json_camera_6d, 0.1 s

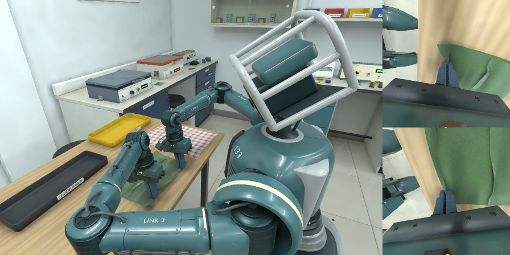R -41 158 918, 17 91 38, -88 -3 48, 4. L -131 232 777, 18 90 39, -88 -3 47, 3. Base. Camera 578, 0 -89 -46
{"right": {"position": [-0.041, 0.158, 0.918], "rotation": [-0.445, 0.411, -0.795, -0.879, -0.032, 0.475], "gripper": 0.004}, "left": {"position": [-0.131, 0.232, 0.777], "rotation": [-0.435, 0.431, -0.790, -0.882, -0.029, 0.470], "gripper": 0.003}, "base": [0.000, 0.000, 0.000]}

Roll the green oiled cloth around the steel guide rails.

{"right": {"position": [-0.059, 0.142, 0.920], "rotation": [-0.446, 0.412, -0.794, -0.878, -0.031, 0.477], "gripper": 0.005}, "left": {"position": [-0.149, 0.218, 0.778], "rotation": [-0.435, 0.431, -0.790, -0.882, -0.029, 0.470], "gripper": 0.006}, "base": [0.000, 0.000, 0.000]}
